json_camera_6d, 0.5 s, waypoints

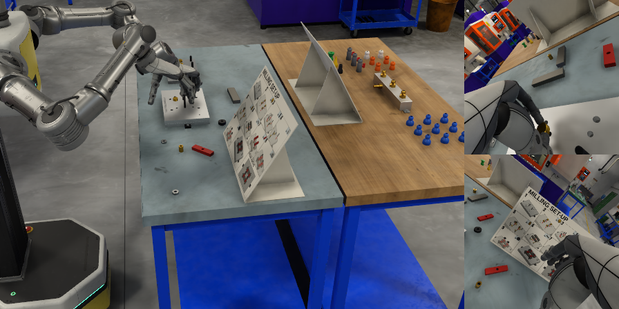R -191 -174 1700, -1 84 54, 99 -8 14, 104, tips 9 -10 133, 25 112 135, 7 113 135, -11 113 131. L -165 -241 2194, 4 82 57, -77 38 -51, 6, tips 17 -35 122, 18 -66 124, 7 -48 69, -11 -46 62. Base. Camera 1035, 0 -84 -54
{"right": {"position": [-0.191, -0.174, 1.700], "rotation": [-0.166, -0.536, 0.828, 0.986, -0.084, 0.143], "gripper": 0.104, "thumb": [0.009, -0.010, 0.133], "index": [0.025, 0.112, 0.135], "middle": [0.007, 0.113, 0.135], "ring": [-0.011, 0.113, 0.131]}, "left": {"position": [-0.165, -0.241, 2.194], "rotation": [0.635, 0.421, -0.648, -0.772, 0.385, -0.506], "gripper": 0.006, "thumb": [0.017, -0.035, 0.122], "index": [0.018, -0.066, 0.124], "middle": [0.007, -0.048, 0.069], "ring": [-0.011, -0.046, 0.062]}, "base": [0.000, 0.000, 0.000]}

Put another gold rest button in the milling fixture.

{"right": {"position": [-0.191, -0.174, 1.700], "rotation": [-0.166, -0.535, 0.828, 0.986, -0.084, 0.143], "gripper": 0.104, "thumb": [0.009, -0.010, 0.133], "index": [0.025, 0.112, 0.135], "middle": [0.007, 0.113, 0.135], "ring": [-0.011, 0.113, 0.131]}, "left": {"position": [-0.165, -0.238, 2.197], "rotation": [0.635, 0.422, -0.648, -0.772, 0.385, -0.506], "gripper": 0.000, "thumb": [0.017, -0.039, 0.120], "index": [0.018, -0.062, 0.122], "middle": [0.007, -0.048, 0.069], "ring": [-0.011, -0.046, 0.062]}, "base": [0.000, 0.000, 0.000]}
